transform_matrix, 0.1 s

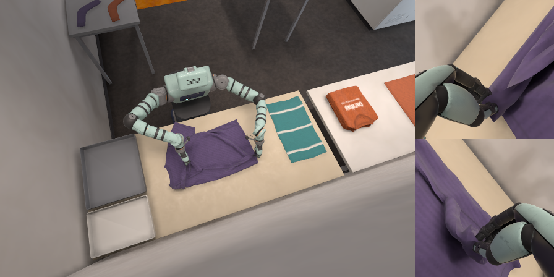R 596 -171 95, 4 0 -100, 100 8 4, 0, tips 14 37 102, 18 49 105, 4 46 103. L 686 320 53, 2 0 -100, -100 6 -2, 0, tips 16 -36 103, 19 -48 106, 7 -45 105. Base. Camera 937 -164 1430, -32 13 -94, 30 95 3
right matrix: -0.081 0.996 0.042 0.596 0.997 0.081 0.004 -0.171 0.000 0.042 -0.999 0.095; gripper: 0.000; thumb: 0.014 0.037 0.102; index: 0.018 0.049 0.105; middle: 0.004 0.046 0.103
left matrix: -0.055 -0.998 0.024 0.686 -0.998 0.055 -0.002 0.320 0.001 -0.024 -1.000 0.053; gripper: 0.000; thumb: 0.016 -0.036 0.103; index: 0.019 -0.048 0.106; middle: 0.007 -0.045 0.105
base: 0.000 0.000 0.000

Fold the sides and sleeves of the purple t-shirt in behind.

right matrix: -0.080 0.997 0.017 0.584 0.997 0.080 0.003 -0.171 0.002 0.017 -1.000 0.070; thumb: 0.018 0.064 0.086; index: 0.016 0.027 0.094; middle: 0.004 0.038 0.100
left matrix: -0.056 -0.998 0.011 0.680 -0.998 0.056 -0.001 0.320 0.000 -0.011 -1.000 0.045; thumb: 0.017 -0.064 0.086; index: 0.016 -0.025 0.093; middle: 0.004 -0.034 0.098
